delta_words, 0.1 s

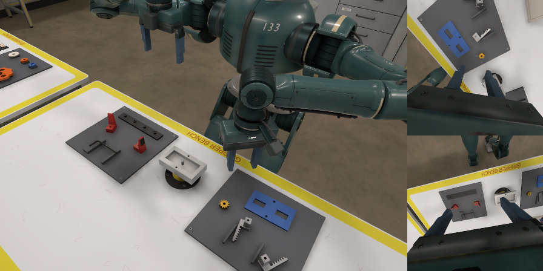R -104 350 713, 0 100 0, 80 0 -59, 110. L 102 476 415, 0 100 0, -98 0 -18, 46. Base. Camera 1459, 2 68 73, 100 -3 0

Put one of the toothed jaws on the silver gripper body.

L right 4 down 11 near 10 ccw 8
